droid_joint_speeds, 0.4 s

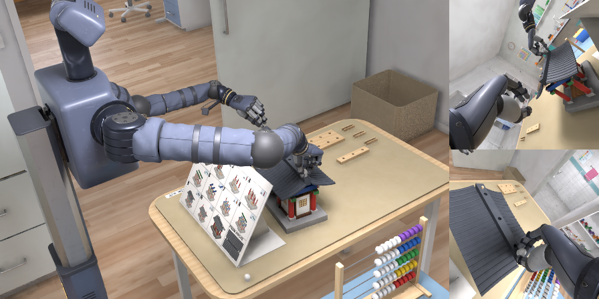R joints 82 39 -109 84 60 -35 43, 629 -160 238, -2 -2 -100, 93 36 -2, 11, tips 15 33 124, 24 60 125, 7 59 125, -10 41 58, -22 40 53. L joints 39 22 -21 54 101 -62 -103, 675 174 248, 45 -45 -77, -10 83 -55, 16, tips 15 -31 125, 24 -62 125, 6 -62 125, -10 -41 66, -22 -39 60. Torso joints 863. Base. Camera -219 -1291 1263, 38 75 -55, 86 -50 -9

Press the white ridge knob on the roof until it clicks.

[-0.01, 0.00, 0.00, -0.02, 0.00, 0.01, -0.01, 0.86, 0.000, -0.019, 0.004, 0.001, 0.010, 0.003, 0.001, 0.009, 0.004, 0.000, 0.000, 0.003, -0.002, 0.000, 0.000, 0.00, 0.00, 0.00, 0.00, 0.00, 0.00, 0.00, 0.83, 0.000, 0.000, 0.000, 0.000, 0.000, 0.000, 0.000, 0.000, 0.000, 0.000, 0.000, 0.000, 0.000, 0.000, 0.000, 0.000, 0.000, 0.000, 0.000]
